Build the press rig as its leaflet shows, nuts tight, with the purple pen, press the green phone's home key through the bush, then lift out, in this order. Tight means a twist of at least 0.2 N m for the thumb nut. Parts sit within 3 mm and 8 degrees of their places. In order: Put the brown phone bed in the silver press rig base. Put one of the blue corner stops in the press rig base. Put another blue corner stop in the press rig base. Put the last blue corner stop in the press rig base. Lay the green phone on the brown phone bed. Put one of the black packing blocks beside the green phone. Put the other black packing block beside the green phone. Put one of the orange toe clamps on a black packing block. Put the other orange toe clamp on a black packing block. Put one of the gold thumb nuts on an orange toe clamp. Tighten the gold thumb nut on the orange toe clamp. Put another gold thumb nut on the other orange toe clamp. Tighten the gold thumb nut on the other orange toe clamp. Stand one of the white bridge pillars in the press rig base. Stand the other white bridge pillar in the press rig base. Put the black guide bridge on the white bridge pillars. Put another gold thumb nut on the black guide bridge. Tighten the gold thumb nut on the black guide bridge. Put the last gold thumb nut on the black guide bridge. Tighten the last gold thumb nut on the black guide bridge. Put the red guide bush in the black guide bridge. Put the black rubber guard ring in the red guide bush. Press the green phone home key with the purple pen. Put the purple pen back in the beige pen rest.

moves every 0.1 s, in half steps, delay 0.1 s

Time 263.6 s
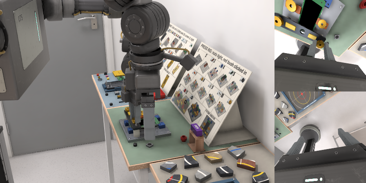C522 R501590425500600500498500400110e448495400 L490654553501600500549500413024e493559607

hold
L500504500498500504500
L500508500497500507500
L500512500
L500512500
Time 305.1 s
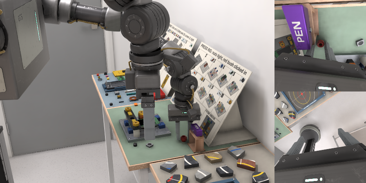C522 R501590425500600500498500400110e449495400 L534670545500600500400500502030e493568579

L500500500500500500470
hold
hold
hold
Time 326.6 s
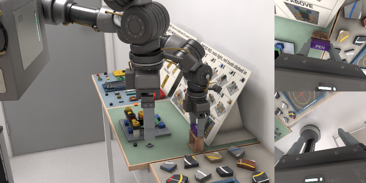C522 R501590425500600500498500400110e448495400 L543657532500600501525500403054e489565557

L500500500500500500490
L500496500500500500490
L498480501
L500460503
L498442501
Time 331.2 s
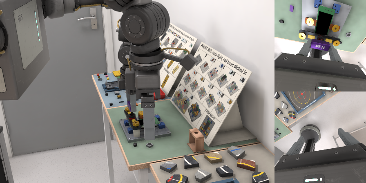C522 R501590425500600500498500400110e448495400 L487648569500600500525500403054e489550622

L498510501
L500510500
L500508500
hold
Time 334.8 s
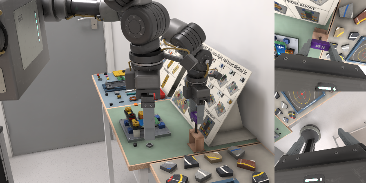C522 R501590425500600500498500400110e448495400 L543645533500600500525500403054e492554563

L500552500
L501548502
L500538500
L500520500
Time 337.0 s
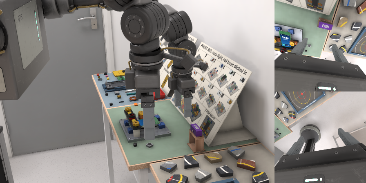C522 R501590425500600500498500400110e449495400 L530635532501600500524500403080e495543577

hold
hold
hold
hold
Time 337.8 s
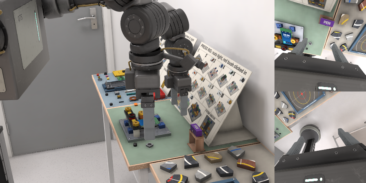C522 R501590425500600500498500400110e448495400 L528634532500600500524500403080e495542578

hold
hold
hold
hold
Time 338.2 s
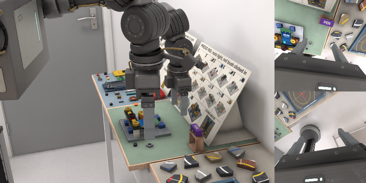C522 R501590425500600500498500400110e448495400 L528634532500600500524500403080e495542578

done
